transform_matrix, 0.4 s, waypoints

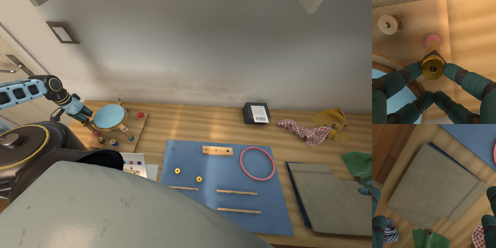R 378 -439 282, 0 0 -100, 50 87 0, 112, tips 19 -66 131, 19 66 131, -19 66 131, -19 -66 131. L 226 651 148, 6 2 -100, -18 98 0, 21, tips 18 17 131, 19 -20 131, -19 -6 131, -19 6 131. Base. Head 29 57. Camera 113 34 709, 47 26 -84, 48 -88 0
right matrix: -0.868 0.497 0.003 0.378 0.497 0.868 0.003 -0.439 -0.001 0.004 -1.000 0.282; gripper: 0.112; thumb: 0.019 -0.066 0.131; index: 0.019 0.066 0.131; middle: -0.019 0.066 0.131; ring: -0.019 -0.066 0.131
left matrix: -0.982 -0.179 0.061 0.226 -0.178 0.984 0.016 0.651 -0.063 0.005 -0.998 0.148; gripper: 0.021; thumb: 0.018 0.017 0.131; index: 0.019 -0.020 0.131; middle: -0.019 -0.006 0.131; ring: -0.019 0.006 0.131
base: 0.000 0.000 0.000
head: 0.500 1.000

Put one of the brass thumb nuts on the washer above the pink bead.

right matrix: -0.868 0.497 0.005 0.378 0.497 0.868 0.004 -0.439 -0.002 0.006 -1.000 0.283
left matrix: -0.982 -0.179 0.061 0.226 -0.179 0.984 0.016 0.651 -0.063 0.005 -0.998 0.148; gripper: 0.024; thumb: 0.018 0.019 0.131; index: 0.019 -0.022 0.131; middle: -0.019 -0.008 0.131; ring: -0.019 0.008 0.131
head: 0.499 0.998
